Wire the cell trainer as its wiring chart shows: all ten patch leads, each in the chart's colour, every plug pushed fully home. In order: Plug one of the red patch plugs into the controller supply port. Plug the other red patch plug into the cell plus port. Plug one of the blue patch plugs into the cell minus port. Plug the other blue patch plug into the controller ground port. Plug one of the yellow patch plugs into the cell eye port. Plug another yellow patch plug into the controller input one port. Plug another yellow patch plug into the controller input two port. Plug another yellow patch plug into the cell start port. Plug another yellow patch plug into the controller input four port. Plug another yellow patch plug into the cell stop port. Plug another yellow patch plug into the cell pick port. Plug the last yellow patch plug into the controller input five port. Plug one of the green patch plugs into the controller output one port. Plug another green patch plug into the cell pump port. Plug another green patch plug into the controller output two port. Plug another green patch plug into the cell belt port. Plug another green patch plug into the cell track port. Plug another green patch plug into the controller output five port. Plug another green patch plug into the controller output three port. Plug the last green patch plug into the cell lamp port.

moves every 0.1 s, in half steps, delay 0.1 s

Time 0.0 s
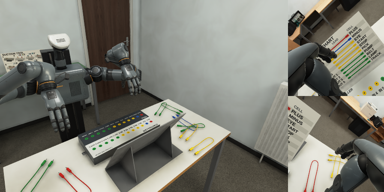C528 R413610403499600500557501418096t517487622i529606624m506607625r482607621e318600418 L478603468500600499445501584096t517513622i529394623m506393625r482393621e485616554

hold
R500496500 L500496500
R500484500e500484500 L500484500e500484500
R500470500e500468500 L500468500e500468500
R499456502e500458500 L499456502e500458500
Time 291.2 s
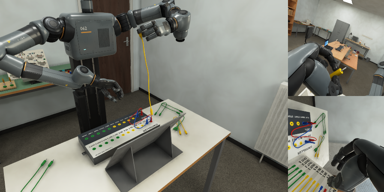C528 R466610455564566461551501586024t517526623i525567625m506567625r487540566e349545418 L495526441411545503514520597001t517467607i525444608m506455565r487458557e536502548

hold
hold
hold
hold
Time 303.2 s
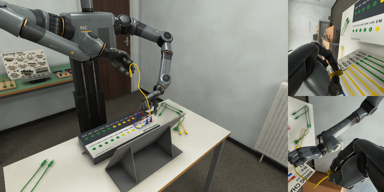C528 R483569447565566461550501586005t517534624i524555625m506556625r486542557e365505413 L510632447510573433597507522001t517467607i525444608m506455565r487458557e535551556

R502482501500502500500 L466522486492498483500
R502490501 L477512491495498490500
R502494501 L488506497
hold
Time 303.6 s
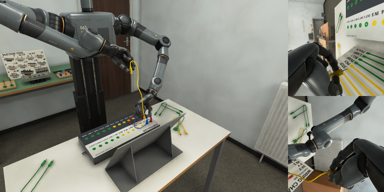C528 R484566447564566461551501586005t517534624i524555625m506556625r486542557e365501414 L504636444518568429597498523001t517467607i525444608m506455565r487458557e533558555

hold
Lt502497499
Lt501499500i500501500
Lt500501500i500499500
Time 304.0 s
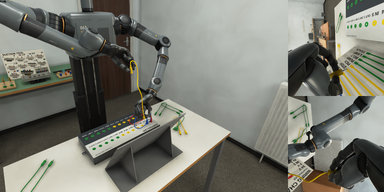C528 R484566447564566461551501586005t517534624i524555625m506556625r486542557e365501414 L503636444518568429597498523001t517467607i525444608m506455565r487458557e533558555

hold
Lt499502500i500498500
Lt500506500i501493500m500501503r500501503
Lt500510500i501487500m500500506r500501505
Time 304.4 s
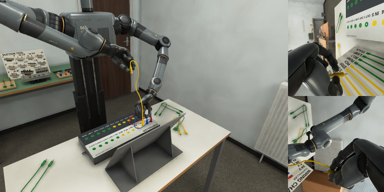C528 R484566447564566461551501586005t517534624i524555625m506556625r486542557e365501414 L503636444518568429597498523003t517469607i525442609m506455565r487458558e533558555

Lt501511500i502485501m500501507r500502506
L500500500t500508500m500500506r500501505
Lm500500504r500501504
Lr500500503
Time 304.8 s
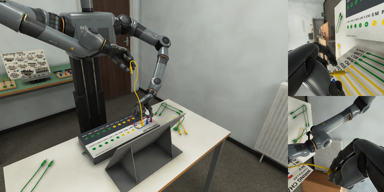C528 R484566447564566461551501586005t517534624i524555625m506556625r486542557e365501414 L504636444518568429597498523022t517480607i526427609m506456573r487460564e533558555

hold
Lm500500501
L495502511
L490504524
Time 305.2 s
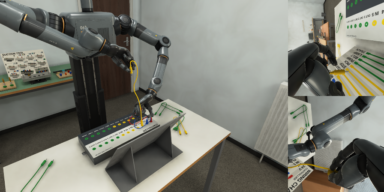C528 R484566447564566461551501586005t517534624i524555625m506556625r486542557e365501414 L503636444518568429597498523023t517481607i526426609m506456575r487460567e533558555

R499500502 L485504536497500501500
L482504545
L482506552
L482508552
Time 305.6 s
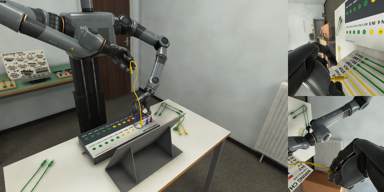C528 R484566447564566461551501586005t517534624i524555625m506556625r486542557e365501414 L500637453518568428597499523023t517481607i526426609m506456575r487460567e531559562

L480508551
L480506551
L480504544
L483506539
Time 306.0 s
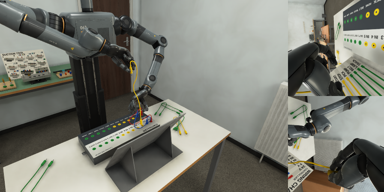C528 R484566447564566461551501586005t517534624i524555625m506556625r486542557e365501414 L496639464518568428597499523023t517481607i526426609m506456575r487460567e529560573

L487504529
L492502521
L494500510
L498502503
